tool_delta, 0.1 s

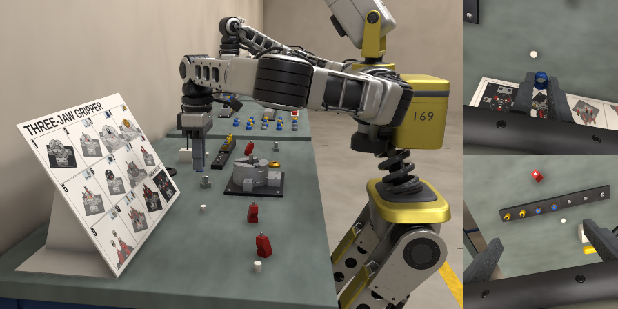R -5 172 1487, 0 100 0, -13 0 -99, 110. L -75 273 943, 0 100 -1, -13 -1 -99, 19. Base. Camera 1257, 0 26 97, 100 0 0

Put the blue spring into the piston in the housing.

R500500500 L517461497501500500482
